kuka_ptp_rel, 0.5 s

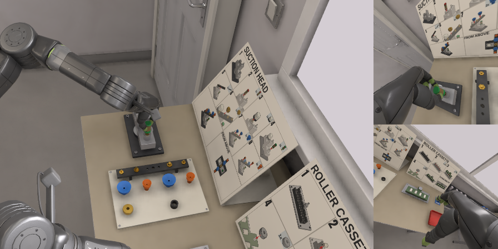R joints 122 30 -56 90 -107 115 -128, 525 -150 292, 0 0 -100, 100 0 0, 96, tips 15 -12 123, 21 106 124, 4 106 125, -13 107 122, -28 104 102. L joints 140 47 -120 91 77 -88 90, 596 361 111, 1 0 -100, -61 -79 -1, 6, tips 17 -32 124, 16 -60 125, 7 -45 63, -10 -43 56, -22 -42 51. Torso joints 154. Base. Camera 567 -392 954, 13 66 -74, 99 -7 11

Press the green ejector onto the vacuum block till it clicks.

L: PTP_REL {A1 -1.12, A2 0.42, A3 -0.15, A4 0.75, A5 -0.93, A6 0.75, A7 0.98}
L: GRIP(0.0)
